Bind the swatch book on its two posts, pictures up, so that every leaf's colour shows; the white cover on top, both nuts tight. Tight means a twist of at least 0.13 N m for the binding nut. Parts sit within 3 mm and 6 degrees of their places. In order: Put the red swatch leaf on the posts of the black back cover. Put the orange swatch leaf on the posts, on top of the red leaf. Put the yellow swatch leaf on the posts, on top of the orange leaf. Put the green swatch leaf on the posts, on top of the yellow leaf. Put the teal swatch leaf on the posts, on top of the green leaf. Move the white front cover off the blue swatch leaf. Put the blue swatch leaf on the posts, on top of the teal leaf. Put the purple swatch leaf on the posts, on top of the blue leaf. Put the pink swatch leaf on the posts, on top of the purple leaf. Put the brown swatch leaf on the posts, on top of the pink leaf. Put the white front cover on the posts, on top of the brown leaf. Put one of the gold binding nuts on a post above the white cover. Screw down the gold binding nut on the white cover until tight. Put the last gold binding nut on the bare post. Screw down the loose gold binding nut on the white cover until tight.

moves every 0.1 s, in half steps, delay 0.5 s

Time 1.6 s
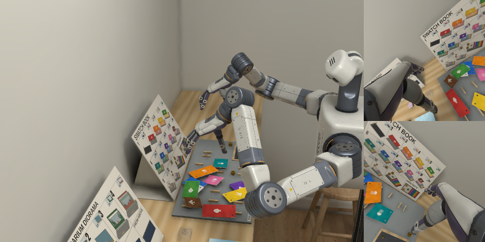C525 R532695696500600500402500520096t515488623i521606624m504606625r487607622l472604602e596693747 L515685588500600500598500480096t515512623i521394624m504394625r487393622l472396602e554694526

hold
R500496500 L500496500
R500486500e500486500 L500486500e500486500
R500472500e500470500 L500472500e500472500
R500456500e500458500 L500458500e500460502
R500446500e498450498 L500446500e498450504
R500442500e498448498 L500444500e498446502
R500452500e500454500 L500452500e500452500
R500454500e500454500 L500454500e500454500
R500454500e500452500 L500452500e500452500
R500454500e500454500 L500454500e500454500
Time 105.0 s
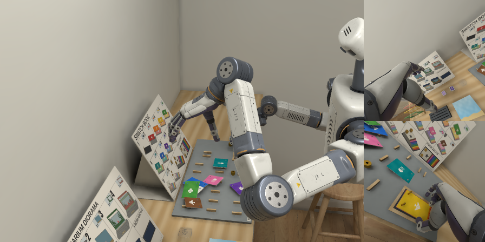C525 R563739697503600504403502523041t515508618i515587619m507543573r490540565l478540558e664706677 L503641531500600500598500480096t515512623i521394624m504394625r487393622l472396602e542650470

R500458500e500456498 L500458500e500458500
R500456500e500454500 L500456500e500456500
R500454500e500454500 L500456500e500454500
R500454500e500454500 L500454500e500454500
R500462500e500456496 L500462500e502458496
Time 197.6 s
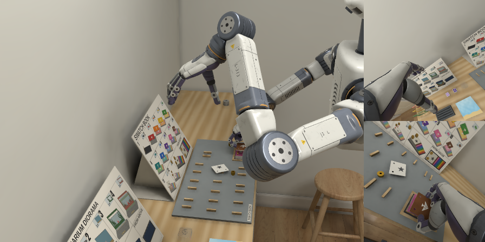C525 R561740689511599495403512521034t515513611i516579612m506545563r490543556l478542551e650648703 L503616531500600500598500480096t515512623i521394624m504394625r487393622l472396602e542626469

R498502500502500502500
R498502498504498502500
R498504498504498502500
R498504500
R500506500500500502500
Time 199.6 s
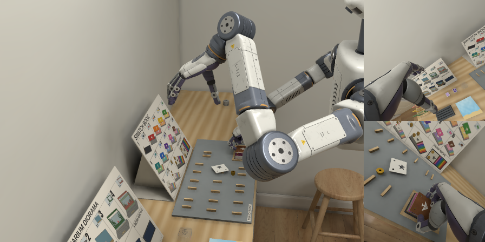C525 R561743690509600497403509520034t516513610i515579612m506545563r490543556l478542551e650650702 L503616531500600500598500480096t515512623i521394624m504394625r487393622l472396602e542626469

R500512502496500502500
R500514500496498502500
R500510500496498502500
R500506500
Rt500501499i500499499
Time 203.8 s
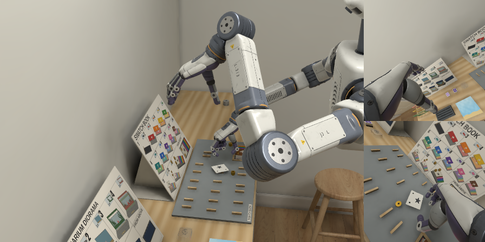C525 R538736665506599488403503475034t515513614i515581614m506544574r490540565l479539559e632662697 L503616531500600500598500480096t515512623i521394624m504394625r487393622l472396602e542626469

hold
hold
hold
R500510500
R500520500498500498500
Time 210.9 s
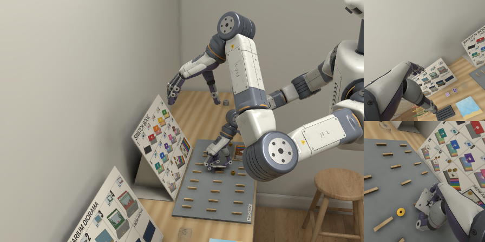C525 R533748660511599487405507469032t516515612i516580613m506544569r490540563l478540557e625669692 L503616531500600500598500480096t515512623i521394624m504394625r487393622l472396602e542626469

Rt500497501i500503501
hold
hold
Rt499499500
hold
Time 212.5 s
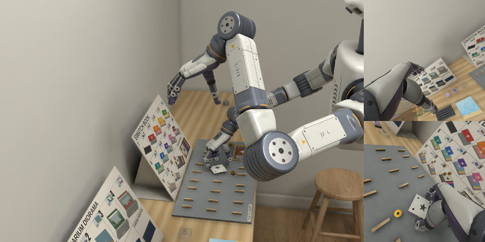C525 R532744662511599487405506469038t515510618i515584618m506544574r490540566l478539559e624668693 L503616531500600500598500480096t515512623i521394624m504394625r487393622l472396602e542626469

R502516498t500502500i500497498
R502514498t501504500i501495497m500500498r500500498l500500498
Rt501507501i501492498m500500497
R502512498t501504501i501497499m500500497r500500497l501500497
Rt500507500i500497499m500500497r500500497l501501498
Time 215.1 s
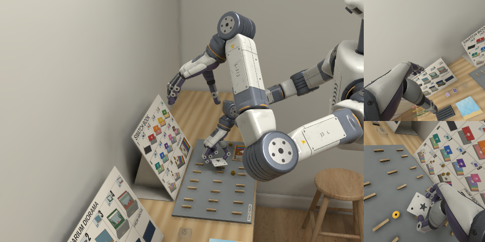C525 R531740662516598489405512470033t514513613i516578612m506545563r490543556l478542551e623667693 L503616531500600500598500480096t515512623i521394624m504394625r487393622l472396602e542626469

R546484548504522498500
R570488569504532498500
R585490580504538498500
R591498583504538498500
R583502578502538498500
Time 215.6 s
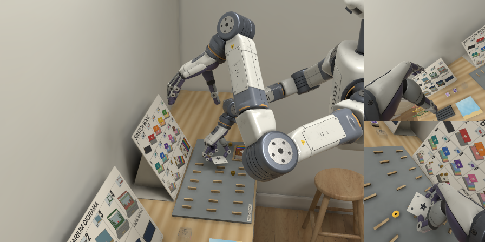C525 R533737664515598489404512474033t514513613i516578612m507545563r490543556l478542551e625664695 L503616531500600500598500480096t515512623i521394624m504394625r487393622l472396602e542626469

R568504567502532498500
R555504553502526500500t501506498
R539508538502518500500
R526514525502510498500
R513520513500504498500
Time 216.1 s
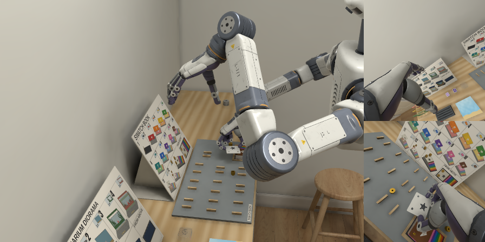C525 R552735683513598488401513504033t514513613i516578612m507545563r490543556l478542551e643650703 L503616531500600500598500480096t515512623i521394624m504394625r487393622l472396602e542626469

R506522505
R500520500
R498512498
R498506498
R500502500
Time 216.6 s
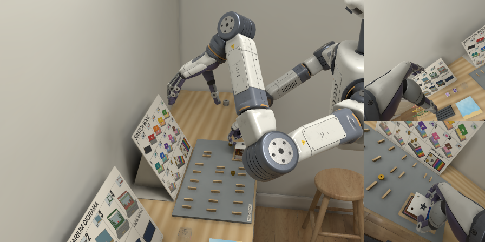C525 R561737691512599487403514518033t515513612i516578612m507545563r490543556l478542551e648643705 L503616531500600500598500480096t515512623i521394624m504394625r487393622l472396602e542626469

hold
hold
R500502500498502500500
R500504500496502502500
R500504500494502501500
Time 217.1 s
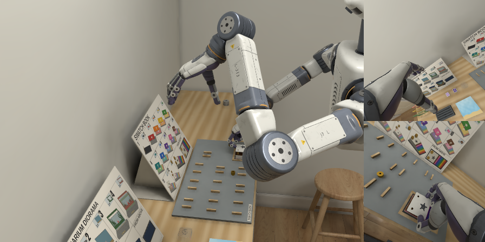C525 R561740691512598487403514518033t515513612i516578612m507545563r490543556l478542551e648645704 L503616531500600500598500480096t515512623i521394624m504394625r487393622l472396602e542626469

R502506500
R500506500
R500506498
hold
R500502500
R498502500
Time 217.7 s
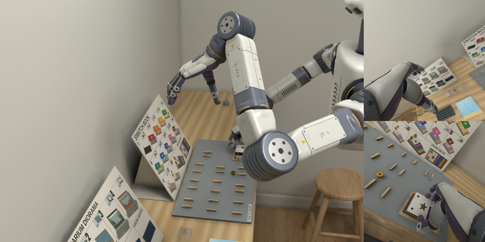C525 R561741691511598484403514519033t515513612i516578612m507545563r490543556l478542551e648645704 L503616531500600500598500480096t515512623i521394624m504394625r487393622l472396602e542626469

R498504500
hold
R502504500
hold
R500504500
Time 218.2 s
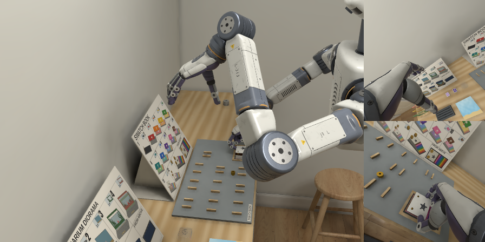C525 R561742691511598484403514518033t515513612i516578612m507545563r490543556l478542551e648646704 L503616531500600500598500480096t515512623i521394624m504394625r487393622l472396602e542626469

R498504500
R498504500
hold
hold
R500500500
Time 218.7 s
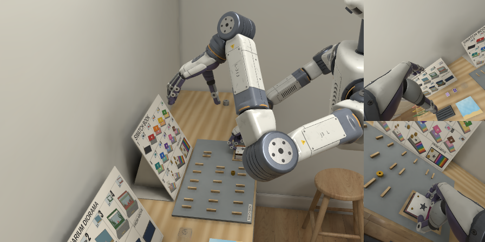C525 R561743691511598484403514518033t515513612i516578612m507545563r490543556l478542551e648647704 L503616531500600500598500480096t515512623i521394624m504394625r487393622l472396602e542626469

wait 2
R500504500
R500508498
R500510498500500502500
R500508500t501505500i500496499
Rt500501500i500499500
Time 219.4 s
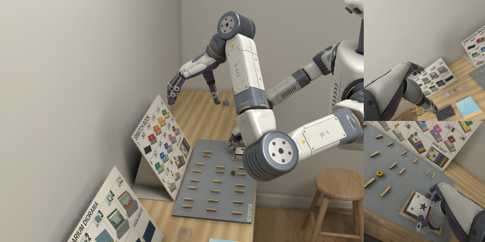C525 R561743691511598484403514518033t515513612i516578612m506545563r490543556l478542551e647647704 L503616531500600500598500480096t515512623i521394624m504394625r487393622l472396602e542626469

Rt499493504i499507506m500499503r500499503l501499502
Rt499491508i499510510m500499505r500498505l501499504
Ri500509508m500500506r500498506l501499504
Rt499497504m500500505l501499504
Rt500499501l500500502
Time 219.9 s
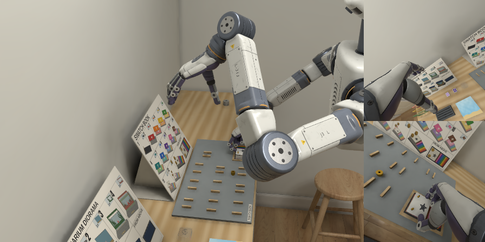C525 R561745691510598484403513518027t515517612i516575611m507545563r490543556l478542551e647648703 L503616531500600500598500480096t515512623i521394624m504394625r487393622l472396602e542626469

R500492500t501498501i500501500m500499503r500500502l500500502
R500482498t501498500m500500503r500499503l500499502
R500466498m500500503l500499503
R500458498
R500458500m500500502r499500501
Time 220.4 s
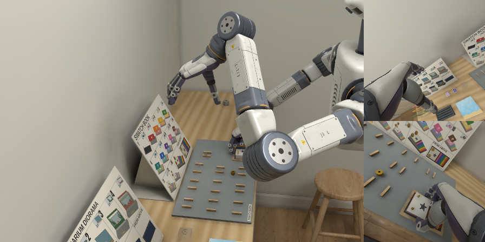C525 R561745691510598484403513518042t514508620i516586621m506544569r491541562l479540556e647649703 L503616531500600500598500480096t515512623i521394624m504394625r487393622l472396602e542626469

R500466500
R498476500
R498486502
hold
hold
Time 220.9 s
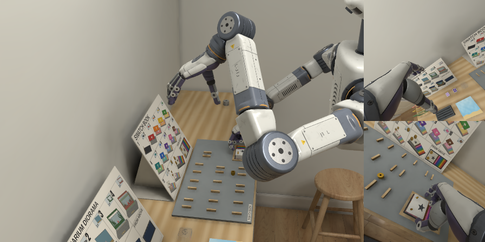C525 R561739691510598484403513519044t515506620i515587621m506544573r491540565l478539559e648643705 L503616531500600500598500480096t515512623i521394624m504394625r487393622l472396602e542626469

hold
Rt500499501i500502501
Rt500496503i501506503m499501512
Rt503489504i504509504m498514535
Rt502485503i505512503m499537547
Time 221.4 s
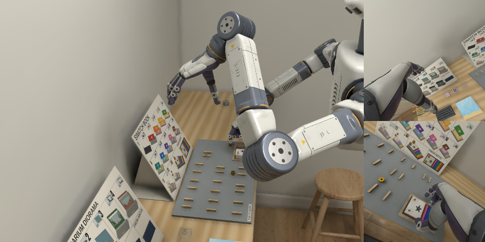C525 R561734691510598484403513518044t515506620i515587621m506544574r490540566l478539559e649640706 L503616531500600500598500480096t515512623i521394624m504394625r487393622l472396602e542626469

Rt502488501i506510501m501557537
Rt498492499i505506500m502549516
Ri503505499m501529502
R500498500
hold
R500500502500496500500t500511501i500489501m500488500
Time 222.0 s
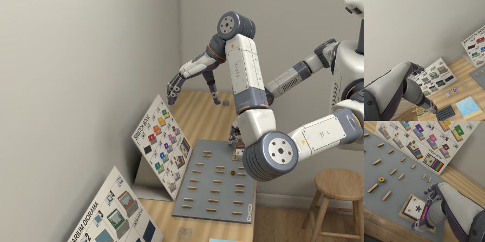C525 R561734691510598484403513518083t517491624i521601625m505577623r490540566l478539559e649640706 L503616531500600500598500480096t515512623i521394624m504394625r487393622l472396602e542626469

R497500508500490502500
R495500514502482504500t500515501i500487500m500488500
R492500521501476506500t500512500i500489500m500488500
R490500523501472508500t500513500i500488500m500488500
R492500523501472508500t500513500i500488500m500488500
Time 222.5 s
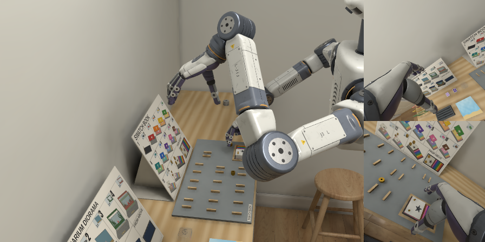C525 R561734691510598484402513518096t515490624i523603625m506603625r490540566l478539559e649640706 L503616531500600500598500480096t515512623i521394624m504394625r487393622l472396602e542626469

R490498523503470506500t500512500i500489500m500488500
R490498523503470506500t500510500i500488500m500488500
R490500523503468506500t500508500i500495500m500495500e490514497
R489498527503464508500t500502500i500495500m500496500
R487496533505458509500t500503500
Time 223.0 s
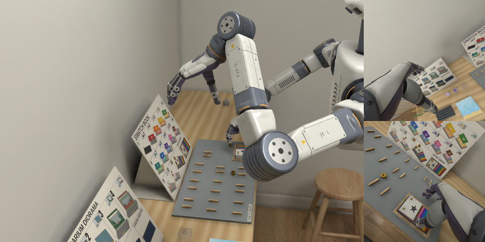C525 R559734695508599487400508498056t515511624i523582625m506582625r490540566l478539559e648640706 L503616531500600500598500480096t515512623i521394624m504394625r487393622l472396602e542626469

R485498535505454509500t500502499i500497499m500497499
R484500539507448509500t500502500i500499500m500499500
R482500541507444509500
R484502539507446509500
R485504533507454507500
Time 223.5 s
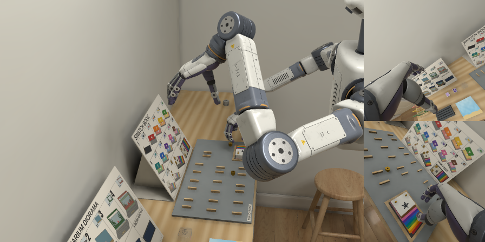C525 R556734702506599492405503470035t515521625i523571626m506571625r490540566l478539559e645645705 L503616531500600500598500480096t515512623i521394624m504394625r487393622l472396602e542626469

R490510525506466503500
R494514518504478500500
R499516510502488500500
R500512504502494500500
R500508502
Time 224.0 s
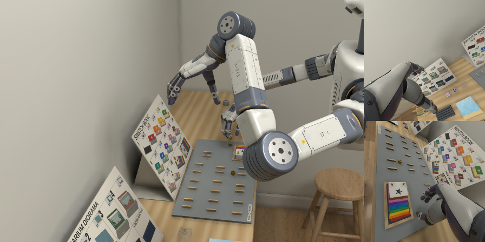C525 R552734712500600498426499433032t515523624i523570626m506570625r490540566l478539559e636655701 L503616531500600500598500480096t515512623i521394624m504394625r487393622l472396602e542626469

R500504502
hold
hold
R500510500
R500520500
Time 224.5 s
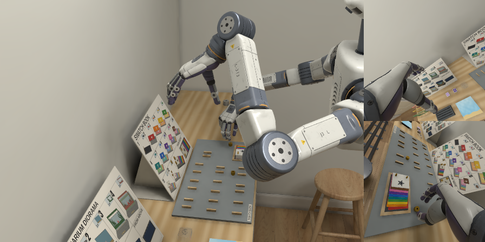C525 R551737714500600500434500425032t515523624i523570626m506570625r490540566l478539559e630659699 L503616531500600500598500480096t515512623i521394624m504394625r487393622l472396602e542626469

R498530500
R498534500
R500532500
R500528500
R500518502
R500512500
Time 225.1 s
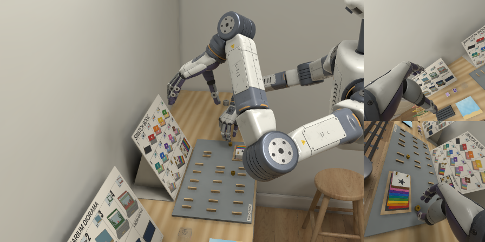C525 R551740714500600500434500425032t515523624i523570626m506570625r490540566l478539559e628661698 L503616531500600500598500480096t515512623i521394624m504394625r487393622l472396602e542626469

hold
hold
hold
Rt500505500i500495500m500495500
hold
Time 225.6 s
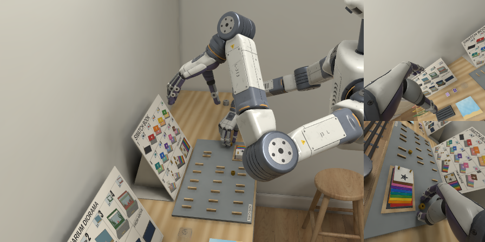C525 R551746714500600500434500425032t515523624i523570626m506570625r490540566l478539559e625664696 L503616531500600500598500480096t515512623i521394624m504394625r487393622l472396602e542626469

Rt500505500i500494500m500495500
Rt500505500i500494500m500495500
Ri500494500m500495500
Rt499504500i500494500m500495500
Rt499505500i500494500m500495500
Ri500494500m500495500
